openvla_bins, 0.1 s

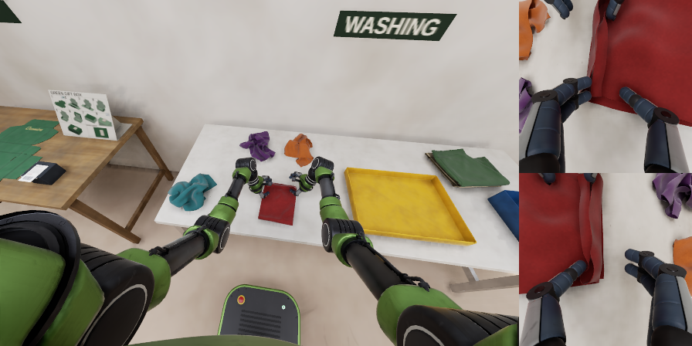R 183 61 995, -41 10 91, 12 -98 16, 55, tips 0 -37 145, 12 35 147, -12 35 147. L 48 81 987, 53 20 83, -12 98 -16, 39, tips 0 29 145, 12 -28 147, -12 -28 146. Base. Head 8 52. Camera 861, 0 -61 -79

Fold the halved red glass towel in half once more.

128 127 129 128 128 128 112 128 128 128 128 128 128 128 128 128 128 128 128 128 128 128 86 128 128 128 128 128 128 128 128 128 128 128 128 128 128
